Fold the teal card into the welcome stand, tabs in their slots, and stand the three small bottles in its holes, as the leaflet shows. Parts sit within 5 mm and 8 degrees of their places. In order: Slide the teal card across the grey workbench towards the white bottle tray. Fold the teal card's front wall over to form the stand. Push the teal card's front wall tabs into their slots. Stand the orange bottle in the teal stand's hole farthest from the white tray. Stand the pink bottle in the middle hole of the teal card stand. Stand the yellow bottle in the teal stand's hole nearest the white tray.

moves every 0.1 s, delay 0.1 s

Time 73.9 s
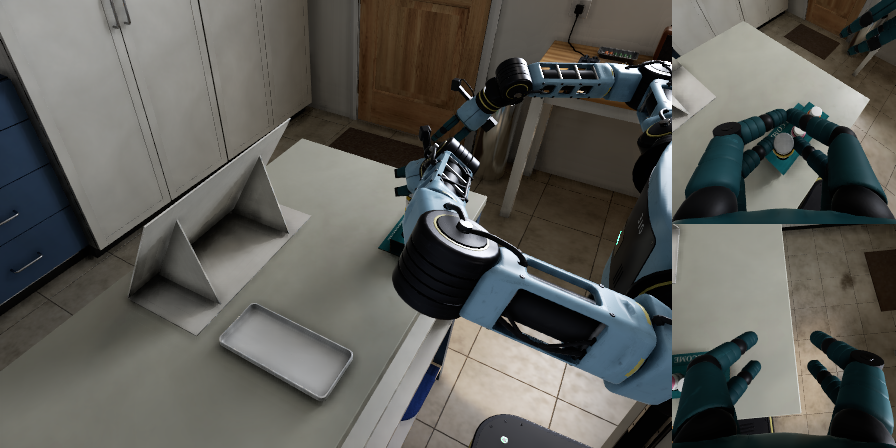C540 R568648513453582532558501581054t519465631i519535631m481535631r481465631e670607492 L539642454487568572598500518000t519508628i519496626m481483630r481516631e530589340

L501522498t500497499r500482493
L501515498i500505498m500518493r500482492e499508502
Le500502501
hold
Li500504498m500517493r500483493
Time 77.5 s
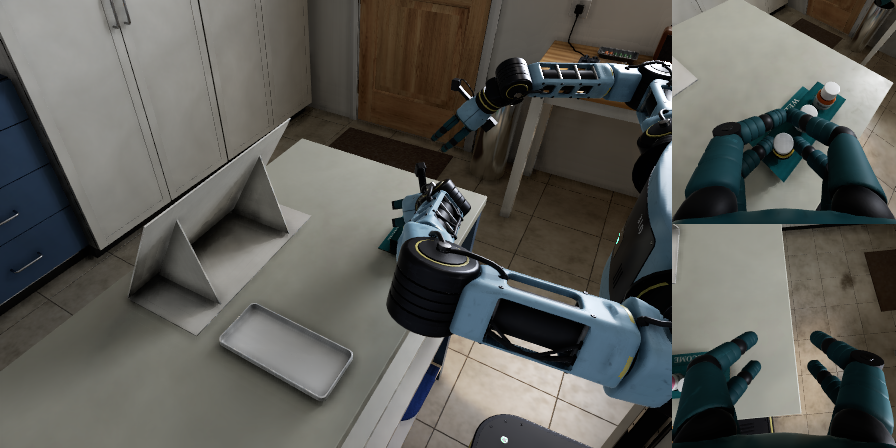C540 R568648513453582532558501581054t519465631i519535631m481535631r481465631e670607492 L539662454487568572598499518000t519508628i519495626m481483631r481516631e529600343

L501504499
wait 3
Lr500484494
Lt500503501i500497501m500510496r500490496
Lt500512502i500487503m500499499r500502499
Lt500517503i500479504m500491500r500510500
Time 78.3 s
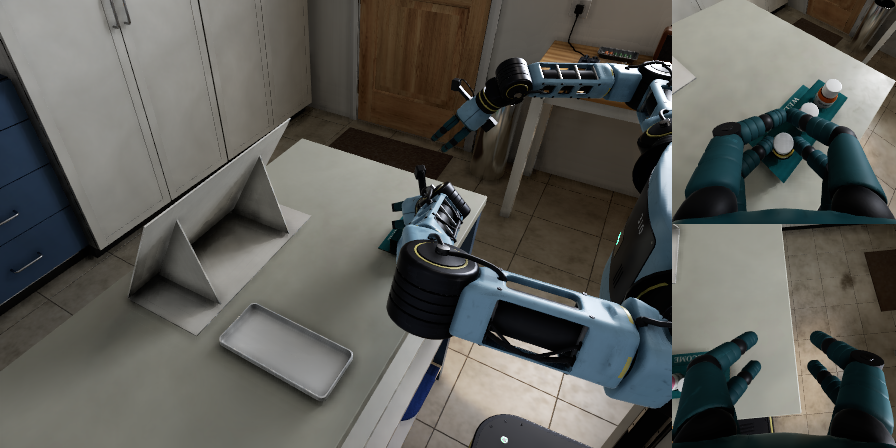C540 R568648513453582532558501581054t519465631i519535631m481535631r481465631e670607492 L539663454487568572598499518000t519509628i519495627m481483631r481516631e529601343

Lt500515503i500481504m500490501r500511501
Lm500491501r500510501
Li500494501m500496500r500505500
Lt500501500m500499500r500501500
hold
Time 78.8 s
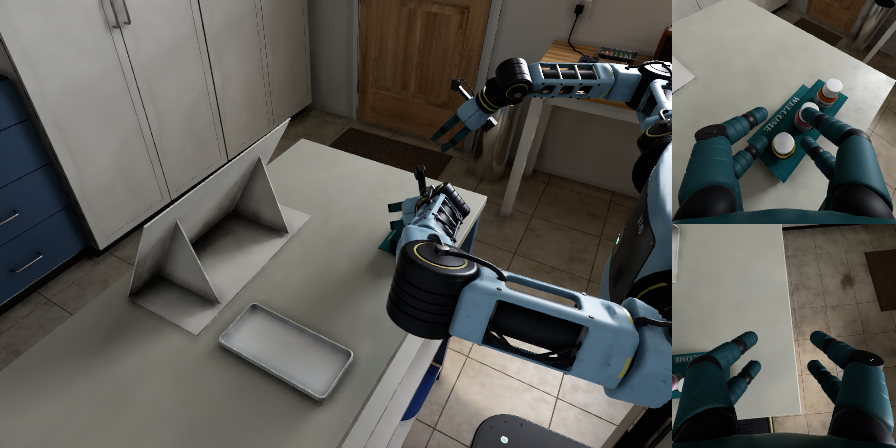C540 R568648513453582532558501581054t519465631i519535631m481535631r481465631e670607492 L539663454487568572598499518036t519526632i519475631m481473631r481527631e529601343

hold
L500492499
L500485498
L501476497
L502470494e501479493
L503465486e500476486
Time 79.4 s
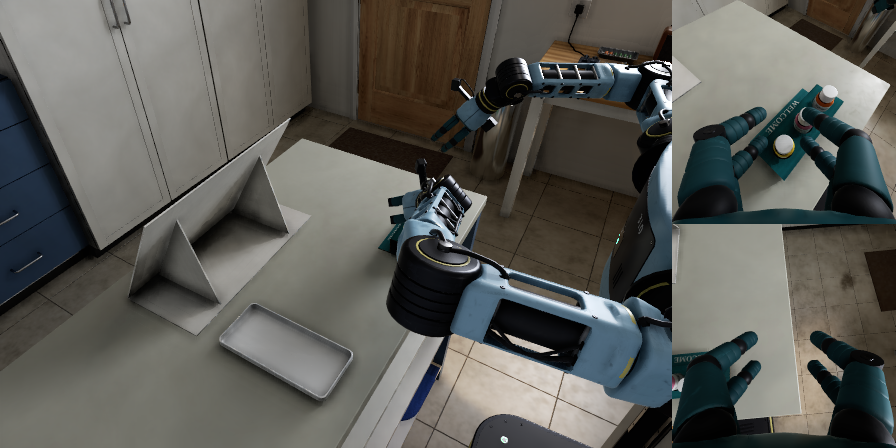C540 R568648513453582532558501581054t519465631i519535631m481535631r481465631e670607492 L539658453487568572598500518036t519526631i519474631m481473631r481527631e529599342

L504463478e499475478
L505463473e499477473
L505465473e500479473
L505472478e501484479
L504480484500500500500e501489485
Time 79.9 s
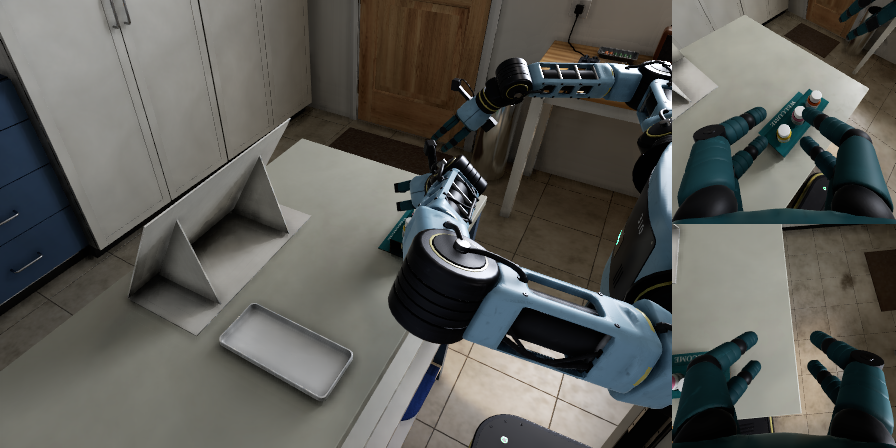C540 R568648512453582532558501581054t519465631i519535631m481535631r481465631e670607492 L541642444487567573598500518036t519526631i519474631m481473631r481527631e528589333

L503489491
hold
hold
hold
hold
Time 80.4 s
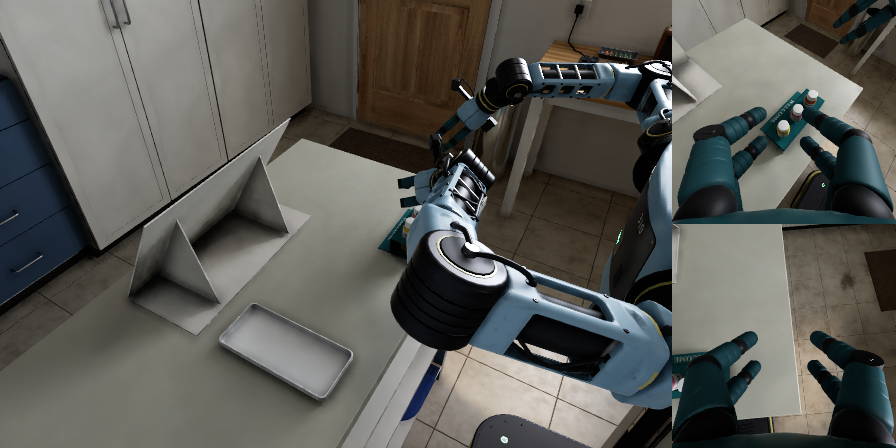C540 R568648513453582532558501581054t519465631i519535631m481535631r481465631e670607492 L542638442487567573598500519036t519526631i519474631m481473631r481527631e529586329

hold
hold
hold
hold
hold
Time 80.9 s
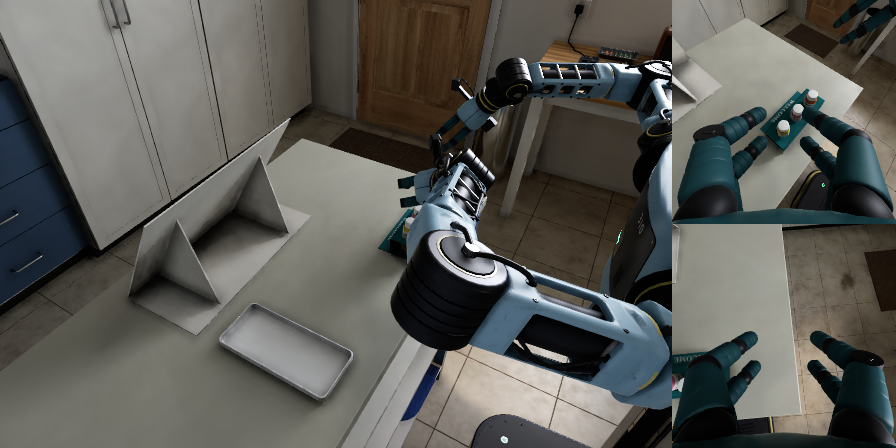C540 R568648513453582532558501581054t519465631i519535631m481535631r481465631e670607492 L542638442487567573598500519036t519526631i519474631m481473631r481527631e529586329

done
